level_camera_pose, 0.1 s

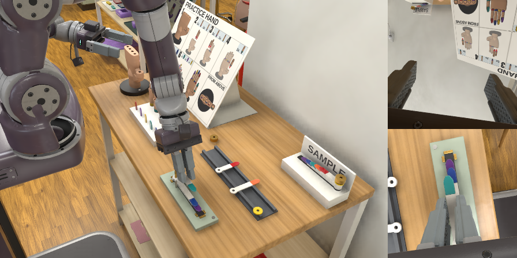R -17 602 635, 18 92 -34, -88 0 -48, 13. L -211 441 1017, 96 18 -22, 21 3 98, 94. Base. Camera 668, 0 59 81, 100 0 0
R496651409518592466412500452013 L447610504596518478521503598094 B500500500

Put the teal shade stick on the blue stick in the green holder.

R495651408518592466412500452006 L447610504596518479521503598094
